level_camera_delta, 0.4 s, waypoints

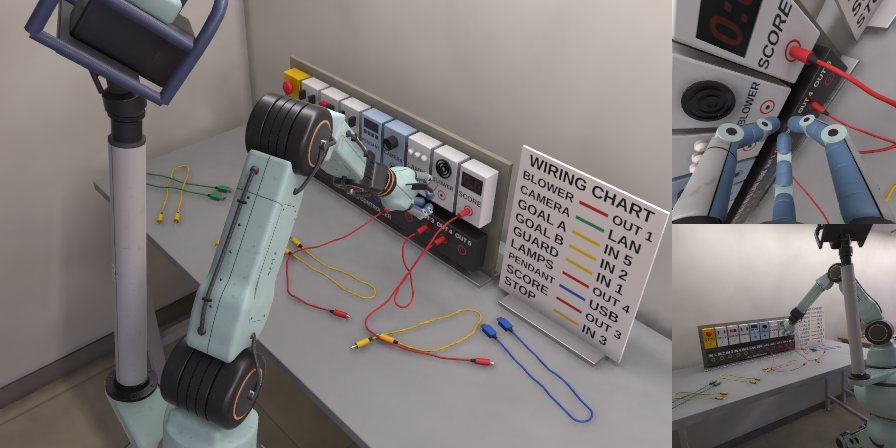R 188 854 1257, 63 62 47, -51 79 -34, 12, tips 0 -14 147, 12 7 147, -12 7 147. Base. Camera 1044, 0 59 81, 100 1 0

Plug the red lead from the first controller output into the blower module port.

R417527439507550513502t500498500i502501500m499500500
